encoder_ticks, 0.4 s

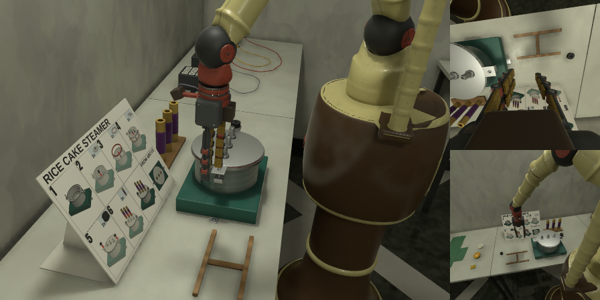R joints -52 19 31 91 -1 39 -129, 382 449 238, 1 -1 -100, -4 100 -1, 50. Torso joints 335. Base. Camera 141 1211 760, 22 -83 -51, -95 -30 6
1454,2261,2400,3081,2038,2496,577,50,335,0,0,2048

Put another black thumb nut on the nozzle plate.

1397,2382,2370,2954,2047,2526,596,50,335,0,0,2048
